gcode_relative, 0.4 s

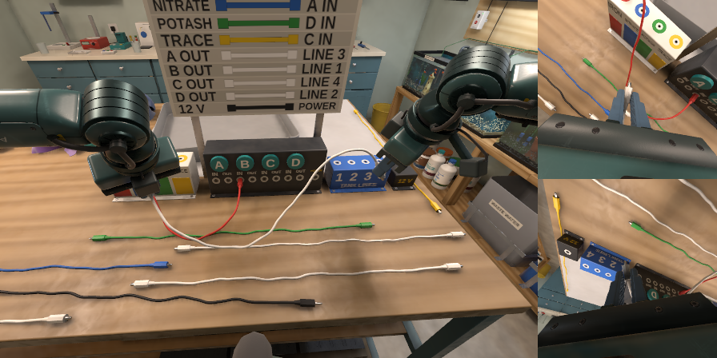R 482 -251 1022, 42 6 -90, -60 76 -24, 12. L 460 201 1004, 42 25 -87, 50 -87 -1, 12. Base. Camera 115 -5 1296, 78 -4 -62, -6 -100 0

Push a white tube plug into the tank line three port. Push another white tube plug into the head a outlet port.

T1 G91 G1 X64.1 Y-41.3 Z-11.6 A11.5 B-7.4 C-9.4 S0.1
T2 G91 G1 X45.1 Y-74.9 Z-24.7 A-0.1 B0.0 C-13.4 S0.2
